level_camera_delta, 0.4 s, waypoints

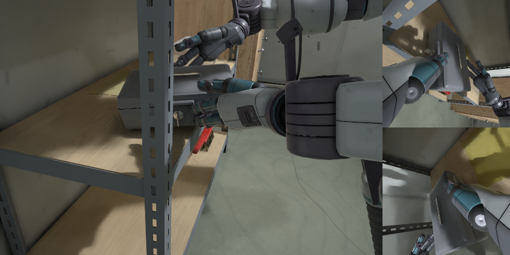R 61 159 691, -2 7 -100, -80 60 6, 37, tips 72 128 92, 39 177 119, 5 193 121. L 129 181 534, 36 3 93, 79 -55 -28, 35, tips 72 -128 92, 36 -178 118, 8 -189 127. Camera 757, 2 45 89, 100 -4 0

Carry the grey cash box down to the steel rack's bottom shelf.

R557492453488495498484t500500500i493489512m506463531 L541487481505520504485t501500500i517509508m504501501
